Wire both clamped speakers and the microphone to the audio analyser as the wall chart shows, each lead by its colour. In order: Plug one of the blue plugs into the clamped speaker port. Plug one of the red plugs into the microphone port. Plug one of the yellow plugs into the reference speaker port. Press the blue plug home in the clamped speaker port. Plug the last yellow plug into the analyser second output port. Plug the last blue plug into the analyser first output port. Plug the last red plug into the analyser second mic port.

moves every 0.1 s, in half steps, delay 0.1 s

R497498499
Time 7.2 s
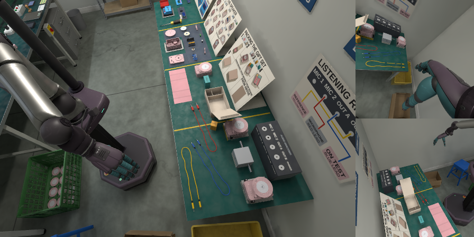C560 R432654294500600500591500459096t515488623i521606624m504606625r487607622l472604602e348576365

Rm500498500
Ri498500500m500481499r500489501l500498501
R498500501i496500500m500456485r500458494l502476507
Ri495500500m502446462r502437467l506446496
Rm502461457r503452448l507440467
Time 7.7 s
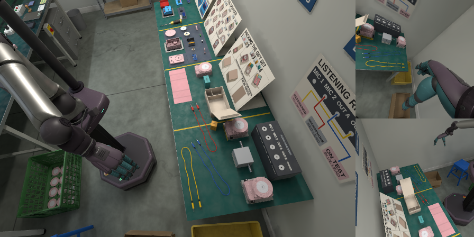C560 R431654294500600500591500459091t515488623i519605624m504581622r487588622l472596606e348576365

Ri498500500m502485471l505464455
Rm501496488l501491467
Rm500499494l500501486
Rm500500496r500500498l500501496
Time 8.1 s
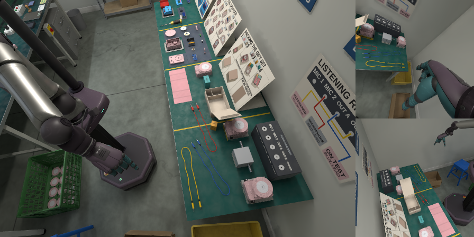C560 R432654294500600500591500459072t515488623i515605624m506544579r490540571l479538565e348576365

R497494499r500501496l500501497
R497482499r500500498e500484500
R497464499r500500498e500466500
R497448499e498450501
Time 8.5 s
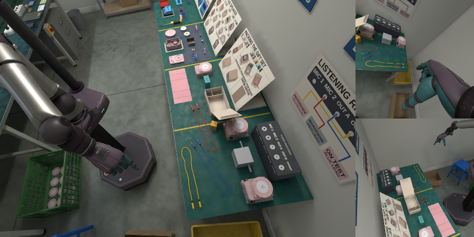C560 R432653294500600500591500459072t515488623i515606624m506544575r490540567l478539560e348576365

R498436501e497446502
R498438501e498446501
R498442501e498446501
R497446499e500448500
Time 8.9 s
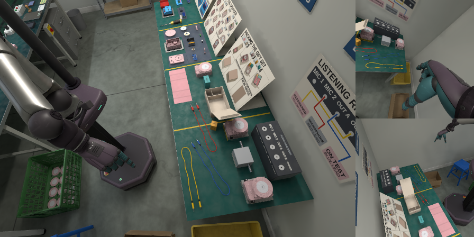C560 R432643294500600500591500459072t515488623i515606624m506544575r490540567l478539560e348567365

R497448499e500448500
R497448499e500448500
R497452502e500448500
R497462502e503448498
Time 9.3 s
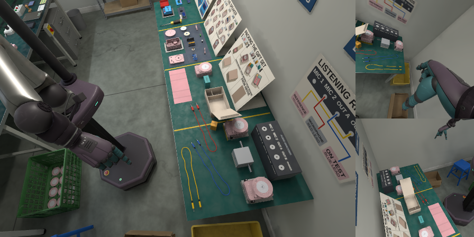C560 R432633294500600500591500459072t515488623i515606624m506544575r490540567l478539560e348555365

R498476501
R497490499
hold
hold
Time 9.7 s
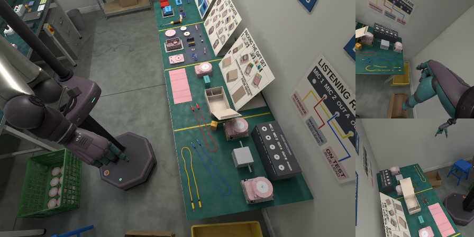C560 R432629294500600500591500459072t515488623i515606624m506544575r490540567l478539560e349551365

hold
hold
B505499503
B514497509
R502500499 B525494516
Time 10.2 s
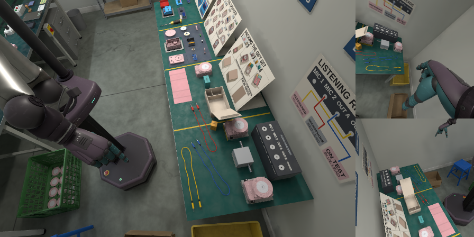C560 R432629294500600500591500459072t515488623i515606624m506544575r490540567l478539560e349551364

B535491522
B544489528
B552488533
B559487538
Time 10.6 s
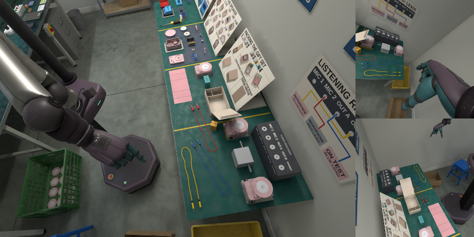C560 R448629292500600500594500465072t515488623i515606624m506544575r490540567l478539560e361551357

B564486541
B566485542
B567485542
B566486542
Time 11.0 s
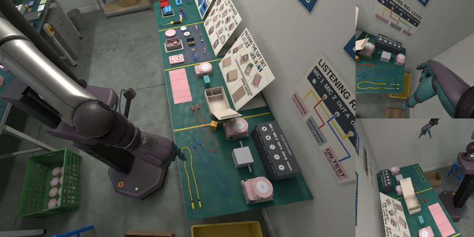C560 R479629291500600500597500476072t515488623i515606624m506544575r490540567l478539560e385551346

B563486540
B558487537
B552488533
B544490529
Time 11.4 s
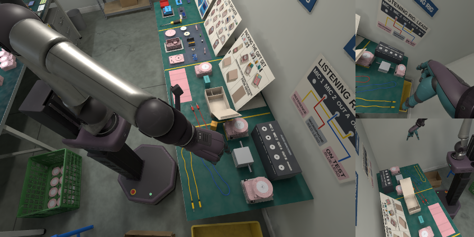C560 R511629293500600500599500487072t515488623i515606624m506544575r490540567l478539560e410551337

B534492523
B524494516
B514496509
hold
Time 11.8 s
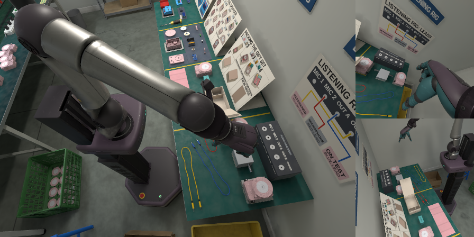C560 R529629297500600500600500494072t515488623i515606624m506544575r490540567l478539560e425551333

hold
hold
hold
hold
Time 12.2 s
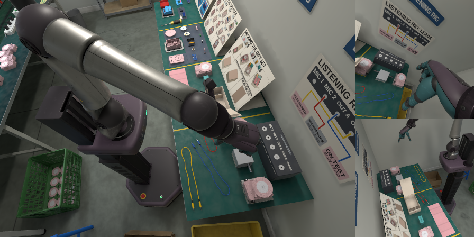C560 R529629297500600500600500495072t515488623i515606624m506544575r490540567l478539560e426551333

hold
hold
hold
hold
hold
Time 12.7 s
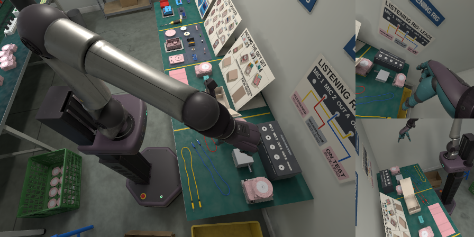C560 R530629297500600500600500495072t515488623i515606624m506544575r490540567l478539560e427551333

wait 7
R499500498
R499506491498502501500
R497520478498508504500
R496538457494514506500
R494556437493522507500
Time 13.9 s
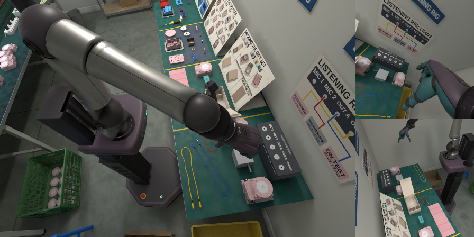C560 R530631295498600499600501492072t515488623i515606624m506544575r490540567l478539560e428551332

R492574419489526509500
R487590403488530510500e554514465
R481604391486534512500
R474618383486534512500e566524444
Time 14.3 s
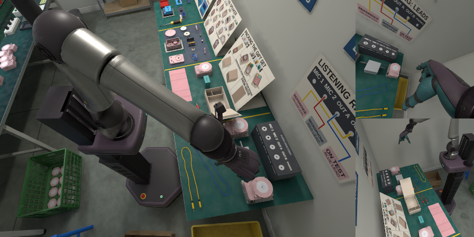C560 R528647278491599493596507473072t515488623i515606624m506544575r490540567l478539560e438553327

R467628380483534511500e572532438
R458640382484532508500e573540428
R453648388486528504500e575548425
R445658402489522502500e573558418
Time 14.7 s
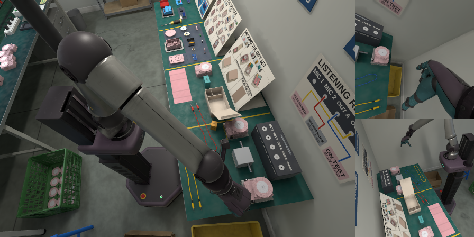C560 R522667259483598488589510456072t515488623i515606624m506544575r490540567l478539560e447558318

R440666420494516499500
R447660441499510491500
R468630461502500482500e544568418
R496590479507490474500e526556430
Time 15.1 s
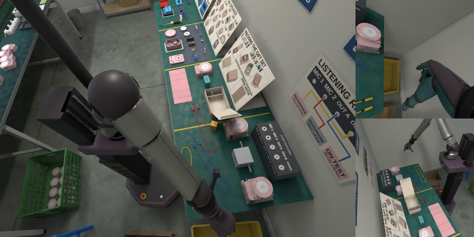C560 R513695246484598487585507448072t515488623i515606624m506544575r490540567l478539560e459569303

R517558501512482468500e516546444
R524544522520476468500e511542452
R520538542526474471500e506538455
R513534556533472474500e500536457
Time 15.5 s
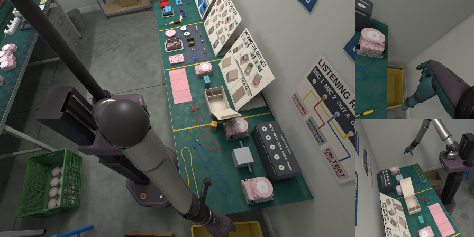C560 R517707247505600496591494459072t515488623i515606624m506544575r490540567l478539560e463580290

R503528567539474479500e497534459
R493524574542474484500
R484518575543474489500
R476516573542476494500
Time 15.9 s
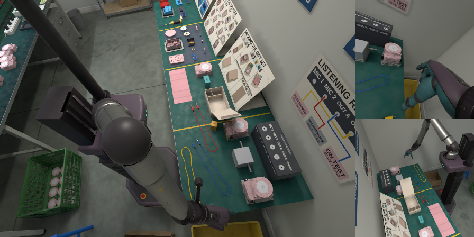C560 R518712258514597518595492471072t515488623i515606624m506544575r490540567l478539560e463584285

R468510569539478498500
R467508562537482502500
R467504552533484502500
R471504543527488504500e497516485
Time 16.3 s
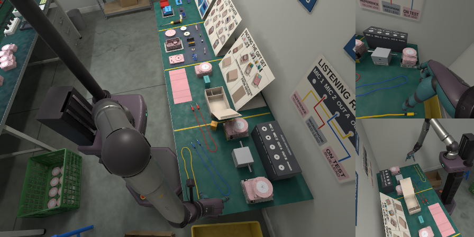C560 R513713271511590542598496482072t515488623i515606624m506544575r490540567l478539560e461588280

R475502531519490504500
R483500521511494502500
R490500511506496501500
hold
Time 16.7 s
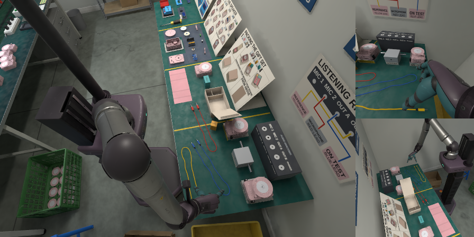C560 R509714277507585552599500487072t515488623i515606624m506544575r490540567l478539560e461590278

hold
hold
R498498501
hold
R497496502
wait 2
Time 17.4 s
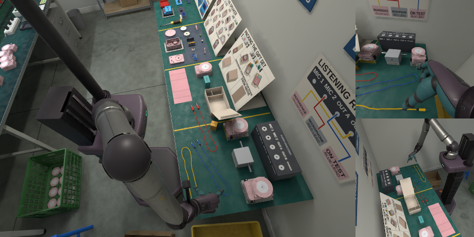C560 R509714277506585553599500488072t515488623i515606624m506544575r490540567l478539560e461590278

hold
R496502512500498500500t500504501i500496501
R495506522502496499500t500508502i500492502m500500499r500500499l501500499
R495512539503492501500t500503501i500497501l501500500
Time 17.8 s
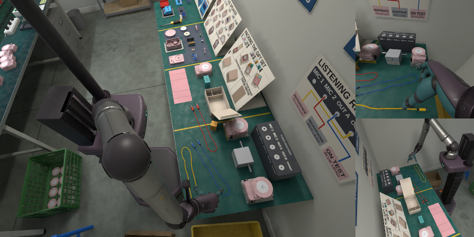C560 R509714278506585553599500489065t515492624i515601625m506544574r490540566l479539559e461590278

R496518553504488499500t500506501i500493501
R494522568506484501500t500518502i500481502m500500498r500500498l500500499
R494524578506482501500t500509500i500490500m500500501r499500500l500500501e518518498
R492526586506480501500t500499499i500503499m500500501l500500501
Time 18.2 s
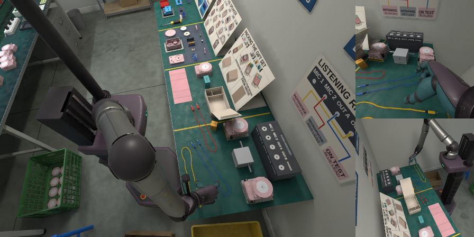C560 R508717287502583555600501496046t515504626i515587627m506544573r490540565l479539559e463592278

R493528591507478500500t500506500i500494500m500500499r500501499l500500499
R493528591507478500500t500504499i500499499m500500501r501500500l500499500
R493528591507480500500t500507499i500494499m500500501l501500500
R492526589506480501500t500506499i500495499m500500501r500500501l500500501
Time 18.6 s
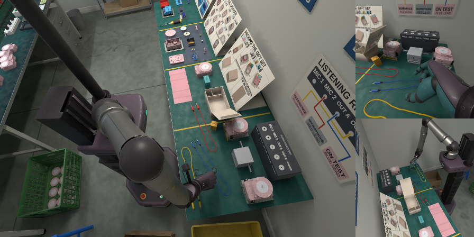C560 R507723305493581559599501510040t515509625i515585626m506544574r490540566l479539559e469597279

R490526590506480501500t500507500i500491500e526530507
R492526589507480500500t500504500i500495500
R490526588507480500500t500508500i500495500
R492522579506482501500t500509500i500495500
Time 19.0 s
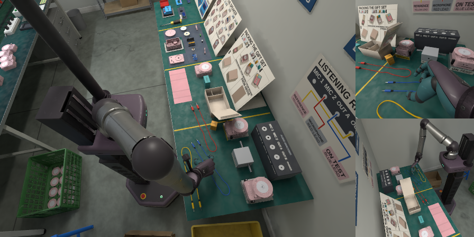C560 R506727318487579560598501521031t515515625i515577625m506544575r490540566l478539560e473601280

R494520568504484499500t500510500i500490500
R497514554504488499500t500504499i500494499m500500499l501500499
R496510538503492501500t501516496i502481496m500500497r500500498l501500498
R498504523502494499500t500503499i500496499m500500501r499500500l501500500
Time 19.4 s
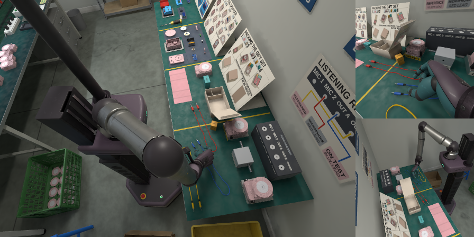C560 R505730330481577561595500530016t515525624i516568625m506544574r490540566l479539559e478606282

Rt501514496i502486496m500500499r500500498l500500499
Rt499496502i498506502m500500501r500500501l500500501
R498500501500500500500t500505499i500495499m500500499r500500499l500500499
Rt499493502i498508502m500500501r500500501l500500501
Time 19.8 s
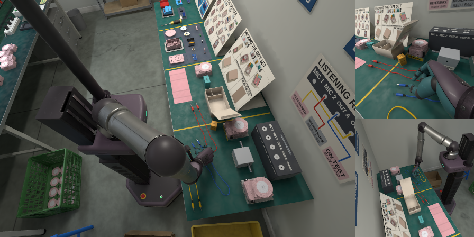C560 R505731332480577561595500532003t516533623i516560624m506543573r490540565l479539559e479607283

Rm500500501r500500501
hold
R496502505t500493501i500507501
R494510513500496500500
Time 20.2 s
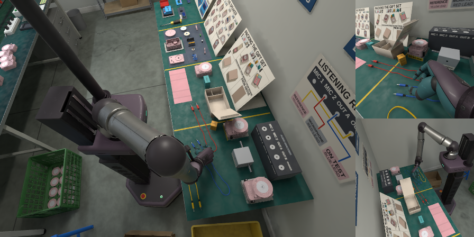C560 R505731332480577561595500531011t515529624i515565625m506544574r490540566l479539560e479607283

R493520526500492500500
R493530540500490500500
R494534549500488500500
R492538553500486500500e524542511
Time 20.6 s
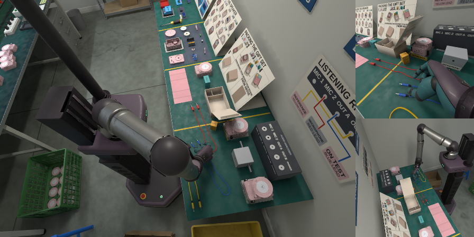C560 R504735337477576560593500536018t515524624i515570625m506544574r490540566l479539560e481610284

R493534548500486500500
R492528539499490498500
R493516526499494498500
R496508512
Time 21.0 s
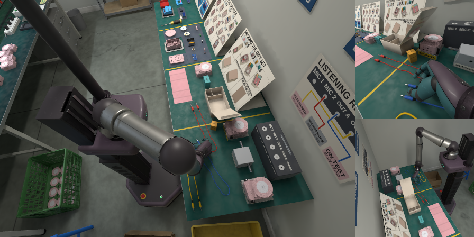C560 R503741345473576558591500542018t515524624i515570625m506544574r490540566l479539560e485617286

R498502504500498500500
R498500501
hold
hold
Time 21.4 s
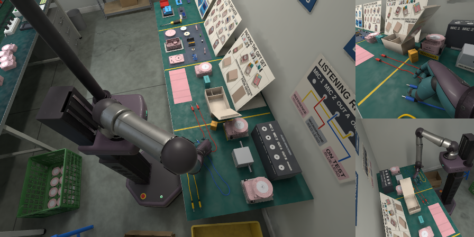C560 R503741346472577558590500543018t515524624i515570625m506544574r490540566l479539560e486618286

hold
hold
R499500498
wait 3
R497502499t500505500i500495500
R497506499t501511498i501491498m500500499r500500499l500500499
R496510498t500504500i500496500m499500500r500501500l501500500
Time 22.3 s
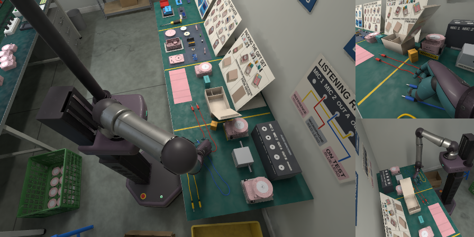C560 R503742345472577558590500543016t515525624i515569626m506544574r490540566l479539560e486618286

R496512498t501510497i501490497m500500499r500500499l501500499
R496514498t499497501i499502501m500500501r500500501l500500501
R498514497i499503501
R498514497
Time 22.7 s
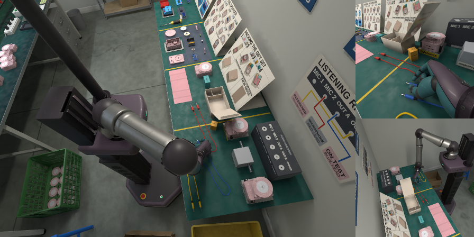C560 R503744345472577558590500544006t515532624i516562625m506543574r490540566l479539559e487621286

R499510498
hold
hold
hold
